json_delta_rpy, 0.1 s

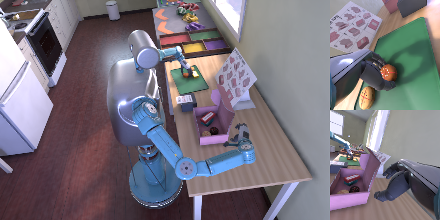R 507 -254 218, -12 61 -79, 61 67 42, 57, tips 15 11 124, 21 82 126, 4 83 125. L 394 601 22, 0 0 -100, -70 71 0, 51, tips 15 -13 124, 22 -79 125, 4 -79 125. Base. Camera 133 -968 1166, 2 72 -70, 99 -11 -9

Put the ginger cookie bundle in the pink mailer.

{"left": {"grip": 0.38}}
